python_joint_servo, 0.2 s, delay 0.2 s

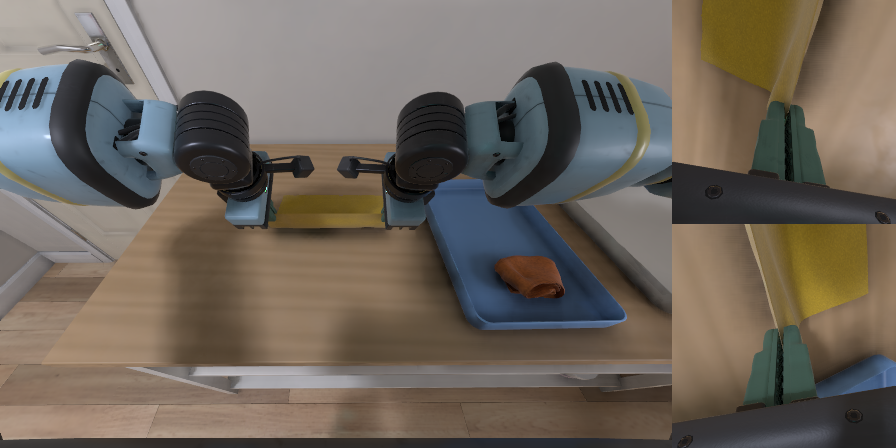R joints 137 31 -96 113 77 -84 -7, 541 -100 832, 37 0 -93, 93 0 37, 2. L joints 139 36 -98 115 78 -81 -10, 542 128 833, 37 0 -93, -93 0 -37, 2. Torso joints 249. Base. Head 0 49. Camera 239 0 1146, 66 0 -75, 0 -100 0
right.servo_j([2.396, 0.542, -1.667, 1.970, 1.339, -1.458, -0.119])
right.gripper.move(0.002)
left.servo_j([2.433, 0.625, -1.708, 2.008, 1.354, -1.417, -0.166])
left.gripper.move(0.002)
torso.move(0.249)
base.move(0.000, 0.000, 0.000)
head.move(0.000, 0.849)

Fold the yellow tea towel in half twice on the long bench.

right.servo_j([2.359, 0.557, -1.692, 2.084, 1.279, -1.462, -0.013])
right.gripper.move(0.000)
left.servo_j([2.412, 0.647, -1.749, 2.129, 1.296, -1.407, -0.056])
left.gripper.move(0.000)
head.move(-0.001, 0.848)
